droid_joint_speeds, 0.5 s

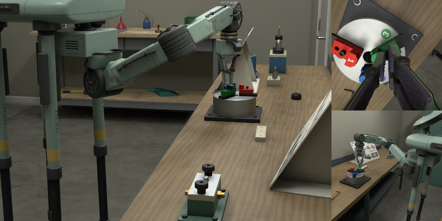R joints 20 113 -73 102 117 -101 -46, 585 272 143, 0 0 -100, -71 -70 0, 4. Torso joints 617. Base. Camera 1251 -1548 492, -44 87 -23, 89 45 -1

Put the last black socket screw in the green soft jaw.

[-0.01, -0.01, -0.01, 0.00, 0.00, 0.00, 0.00, 0.86, 0.000, 0.000, 0.000, 0.000]
